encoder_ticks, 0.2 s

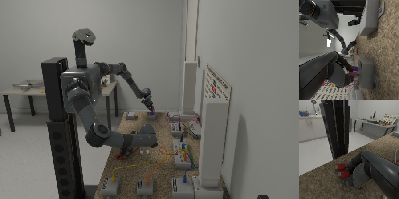R joints 32 52 -59 90 -87 94 104, 305 -175 15, -38 -37 -85, -58 81 -10, 8, tips 17 27 124, 25 60 126, 6 44 75, -13 40 66. L joints 50 77 -119 59 26 92 -20, 466 433 70, 59 -57 -57, 45 82 -36, 0, tips 17 -36 123, 25 -58 125, 6 -45 64, -14 -43 56. Torso joints 650. Base. Camera 497 -1399 808, -3 94 -34, 100 3 0
2411,2637,1372,3071,1062,3117,3231,8,17,27,124,25,60,126,6,44,75,-13,40,66,2620,2929,690,2719,2343,3096,1816,0,17,-36,123,25,-58,125,6,-45,64,-14,-43,56,650,0,0,2048

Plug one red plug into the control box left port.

2410,2636,1371,3069,1063,3117,3228,0,17,35,122,24,54,123,6,44,74,-13,40,66,2616,2922,691,2710,2345,3099,1816,0,22,-54,116,23,-40,117,6,-45,64,-13,-43,56,650,0,0,2048
